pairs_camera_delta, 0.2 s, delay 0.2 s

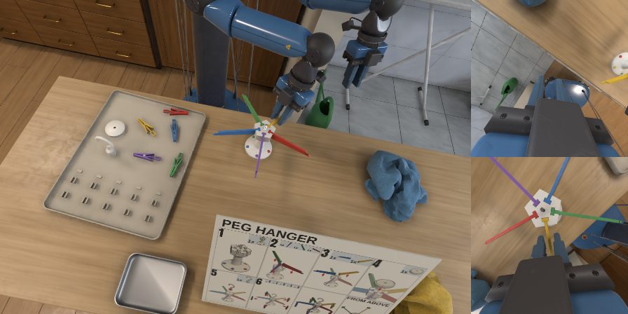R 129 -117 768, -27 58 77, -68 -68 27, 19. L 351 -226 781, -3 65 76, -97 18 -18, 24. Camera 1556, 9 -44 -89

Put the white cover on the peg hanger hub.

R: position x=+0 y=-1 z=-4 rotation rx=+0.1 ry=+0.1 rz=+0.0 grip=+2 | L: position x=+0 y=+0 z=+0
